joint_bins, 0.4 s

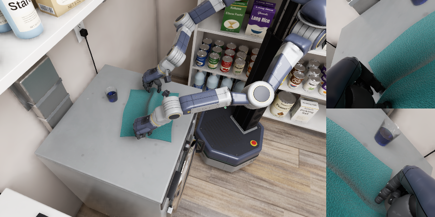R joints 12 55 -71 70 14 -86 80, 597 -77 18, 0 0 -100, 88 -48 0, 25, tips 15 10 124, 16 56 126, 6 43 74, -10 40 66, -22 39 60. L joints 16 67 -65 33 69 -48 -20, 719 143 19, 0 0 -100, -88 48 0, 5, tips 15 -30 125, 16 -56 127, 6 -44 74, -10 -40 66, -22 -39 60. Torso joints 606. Camera 854 642 845, -25 -56 -79, -91 41 0

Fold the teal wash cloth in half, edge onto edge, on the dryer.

128 128 128 128 128 128 128 48 128 133 128 129 125 128 128 128 128 128 128 128 128 128 128 128 128 128 128 128 128 128 0 128 125 128 128 130 128 128 128 128 128 128 128 128 128 128 128
